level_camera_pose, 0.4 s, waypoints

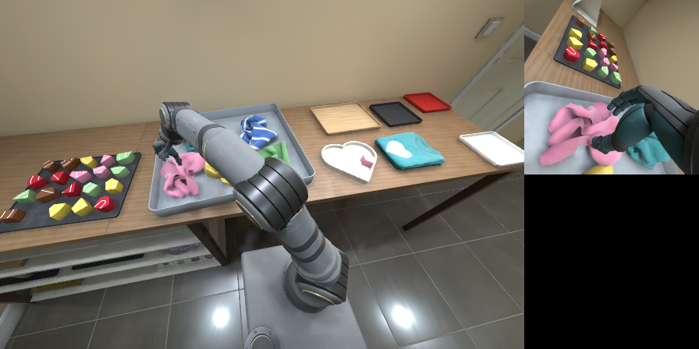R -301 430 398, 0 100 0, -91 0 42, 49, tips 12 8 104, 18 70 106, 3 70 105. Base. Head -10 52. Camera 596, 0 79 62, 100 0 0
R425608349500600500409500542049t500500500i500500500m500500500 B500500500 E500500

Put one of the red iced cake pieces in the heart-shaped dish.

R425608349500600500409500542050 B511615500
